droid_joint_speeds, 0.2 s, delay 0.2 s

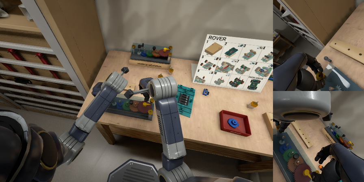R joints -58 26 27 104 -14 -90 0, 440 47 164, 0 0 -100, 91 42 0, 29, tips 15 25 124, 24 69 125, 6 69 125, -10 40 66, -22 39 60. L joints 38 21 -60 102 -20 -113 83, 437 258 94, 0 0 -100, -31 -95 0, 18, tips 15 -30 125, 24 -62 125, 6 -63 125, -10 -43 56, -22 -42 51. Torso joints 655. Base. Head 12 55. Camera 104 16 685, 56 12 -82, 21 -98 0

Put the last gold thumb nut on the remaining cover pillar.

[0.00, 0.00, 0.00, 0.00, 0.00, 0.00, 0.00, 0.70, 0.000, 0.000, 0.000, 0.000, 0.000, 0.000, 0.000, 0.000, 0.000, 0.000, 0.000, 0.000, 0.000, 0.000, 0.000, -0.01, 0.00, 0.00, -0.03, 0.00, 0.02, 0.02, 0.97, 0.000, 0.015, 0.005, -0.003, -0.010, 0.005, 0.000, -0.005, 0.000, 0.000, 0.000, 0.000, 0.000, 0.000, 0.000, 0.000, 0.000, 0.000, 0.00, 0.00, 0.00]
